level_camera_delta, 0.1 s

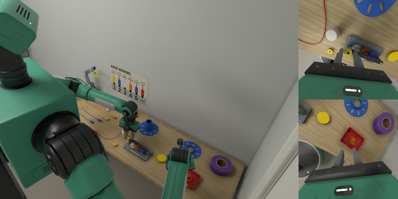R 203 835 584, 22 91 35, 96 -26 6, 29. L -73 894 852, -1 100 -1, 92 1 -40, 33. Base. Camera 970, 3 59 81, 100 -5 0

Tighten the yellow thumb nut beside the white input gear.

R500500500 L500501500501441501500 B500500500
